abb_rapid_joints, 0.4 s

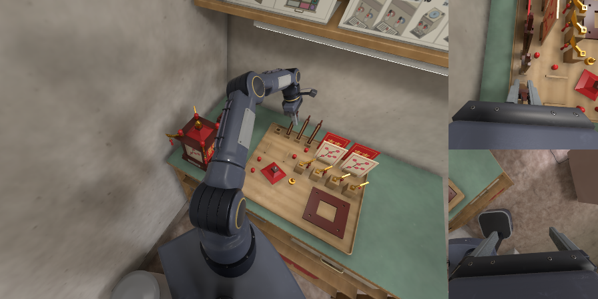R joints 27 1 0 83 -18 87 -28, 343 -463 417, 0 0 -100, 0 -100 0, 110. L joints 42 60 24 45 -14 68 -88, 606 462 126, 21 -36 -91, -86 -51 0, 16. Torso joints 550. Base. Head 62 55. Camera 7 64 793, 27 51 -82, 88 -47 0
T_ROB_R: MoveAbsJ [27.2,0.8,0.0,82.9,-17.8,86.9,-27.6], vmax, fine, tool0;
T_ROB_R: g_MoveTo 110.0;
T_ROB_L: MoveAbsJ [41.9,60.2,24.4,44.5,-14.2,68.0,-88.3], vmax, fine, tool0;
T_ROB_L: g_MoveTo 15.7;
Set_torso [550.0];
Set_base [0.0,0.0,0.0];
Set_head [62.0,55.0];

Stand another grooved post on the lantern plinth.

T_ROB_R: MoveAbsJ [27.2,0.8,0.0,83.0,-17.8,86.9,-27.6], vmax, fine, tool0;
T_ROB_L: MoveAbsJ [42.3,55.2,24.3,47.4,-13.0,68.6,-84.4], vmax, fine, tool0;
T_ROB_L: g_MoveTo 0.3;
Set_base [0.1,-0.1,0.0];
